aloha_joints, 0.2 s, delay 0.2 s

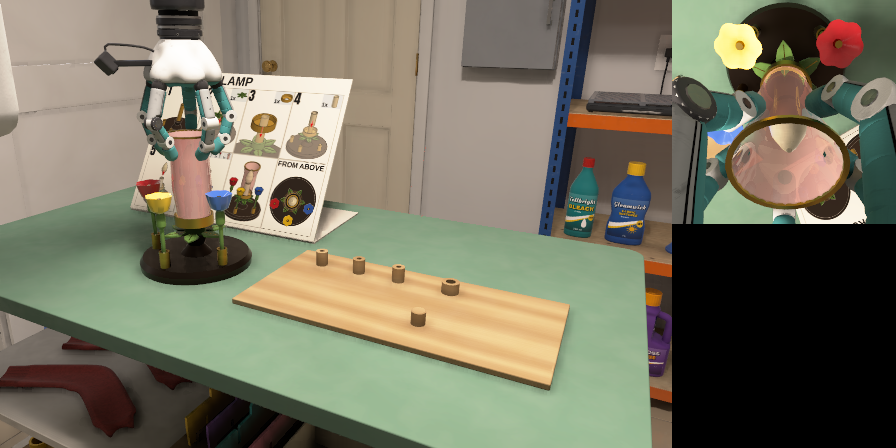R joints -15 45 91 0 44 20, 627 159 183, 0 0 -100, 100 -9 0, 56, tips 0 -33 146, 34 -11 146, 22 30 146, -22 30 146, -32 -10 146. Torso joints 830. Base. Camera -17 -339 338, 87 36 -33, 38 -92 1
[-0.269, 0.783, 1.590, 0.007, 0.764, 0.356, 0.36, 0.000, -0.033, 0.146, 0.034, -0.011, 0.146, 0.022, 0.030, 0.146, -0.022, 0.030, 0.146, -0.032, -0.010, 0.146, 0.830, 0.000, 0.000, 0.000]

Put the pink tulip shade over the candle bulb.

[-0.271, 0.797, 1.586, 0.006, 0.755, 0.357, 0.26, 0.000, -0.018, 0.140, 0.013, -0.004, 0.138, 0.006, 0.013, 0.137, -0.006, 0.014, 0.138, -0.013, -0.004, 0.138, 0.830, 0.000, 0.000, 0.000]
